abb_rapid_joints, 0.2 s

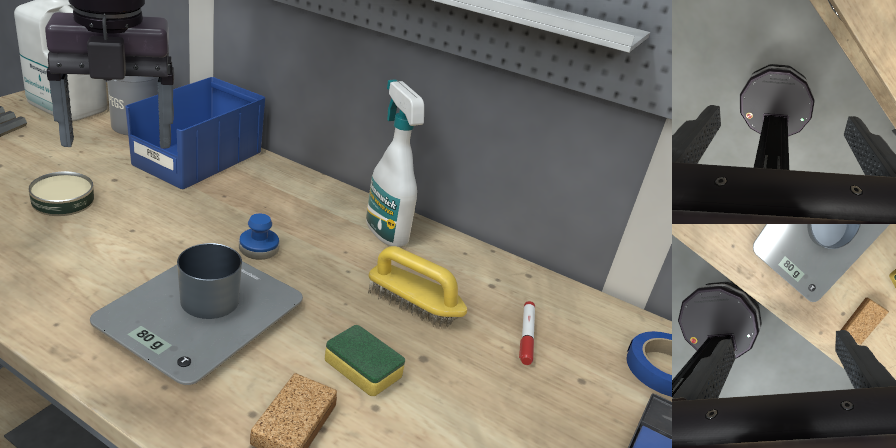R joints 10 137 -7 108 -79 46 105, 354 -463 1235, -1 0 -100, 0 -100 0, 89. L joints 143 4 -111 83 -84 54 162, 444 -13 1284, 0 0 -100, 0 -100 0, 110. Torso joints 805. Camera -356 -544 1573, 83 -20 -53, -17 -98 10
T_ROB_R: MoveAbsJ [9.7,137.0,-7.0,107.6,-78.8,45.6,105.1], vmax, fine, tool0;
T_ROB_R: g_MoveTo 89.1;
T_ROB_L: MoveAbsJ [142.7,3.9,-110.9,82.7,-83.7,53.9,161.6], vmax, fine, tool0;
T_ROB_L: g_MoveTo 110.0;
Set_torso [804.7];

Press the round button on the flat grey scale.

T_ROB_R: MoveAbsJ [10.4,133.0,-12.6,109.0,-75.0,40.0,105.5], vmax, fine, tool0;
T_ROB_R: g_MoveTo 56.4;
T_ROB_L: MoveAbsJ [142.8,3.5,-111.1,82.3,-83.8,54.1,161.5], vmax, fine, tool0;
